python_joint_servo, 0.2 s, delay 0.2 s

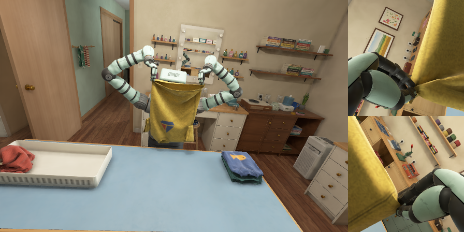R joints 158 81 -61 113 150 -121 94, 321 -142 1317, 34 1 -94, 87 38 32, 0, tips 10 36 104, 17 46 106, 3 42 104. L joints 145 87 -46 117 147 -113 70, 317 165 1318, 47 0 -88, -68 64 -36, 0, tips 14 -38 101, 17 -50 104, 4 -49 104. Torso joints 157. Base. Camera 1271 -110 1514, -91 12 -41, 8 99 11
right.servo_j([2.749, 1.406, -1.066, 1.979, 2.623, -2.104, 1.644])
right.gripper.move(0.000)
right.move_thumb(0.010, 0.036, 0.104)
right.move_index(0.017, 0.046, 0.106)
right.move_middle(0.003, 0.042, 0.104)
left.servo_j([2.532, 1.516, -0.805, 2.035, 2.573, -1.970, 1.217])
left.gripper.move(0.000)
left.move_thumb(0.014, -0.038, 0.101)
left.move_index(0.017, -0.050, 0.104)
left.move_middle(0.004, -0.049, 0.104)
torso.move(0.157)
base.move(0.000, 0.000, 0.000)

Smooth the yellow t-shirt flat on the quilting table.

right.servo_j([2.765, 1.403, -1.070, 1.975, 2.636, -2.116, 1.650])
right.gripper.move(0.001)
right.move_thumb(0.014, 0.044, 0.101)
right.move_index(0.017, 0.036, 0.102)
right.move_middle(0.003, 0.040, 0.104)
left.servo_j([2.546, 1.515, -0.808, 2.029, 2.589, -1.984, 1.226])
left.move_thumb(0.015, -0.048, 0.097)
left.move_index(0.017, -0.041, 0.101)
left.move_middle(0.004, -0.044, 0.102)
